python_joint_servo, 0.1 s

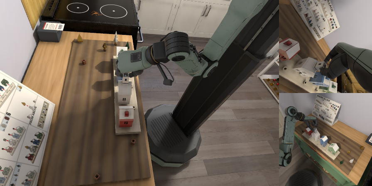R joints -7 4 128 -39 -101 5, 510 -83 202, -14 -41 -90, 91 -40 4, 10, tips 20 36 148, 21 77 150, 8 54 76, -14 52 68. Torso joints 755. Base. Camera 765 324 695, -41 -47 -78, -86 49 15
arm.servo_j([-0.129, 0.064, 2.227, -0.682, -1.760, 0.079])
arm.gripper.move(0.010)
arm.move_thumb(0.020, 0.036, 0.148)
arm.move_index(0.021, 0.077, 0.150)
arm.move_middle(0.008, 0.054, 0.076)
arm.move_ring(-0.014, 0.052, 0.068)
torso.move(0.755)
base.move(0.000, 0.000, 0.000)

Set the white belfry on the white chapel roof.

arm.servo_j([-0.129, 0.061, 2.224, -0.681, -1.755, 0.084])
arm.gripper.move(0.000)
arm.move_thumb(0.020, 0.043, 0.147)
arm.move_index(0.021, 0.072, 0.148)
arm.move_middle(0.008, 0.053, 0.076)
arm.move_ring(-0.013, 0.051, 0.068)
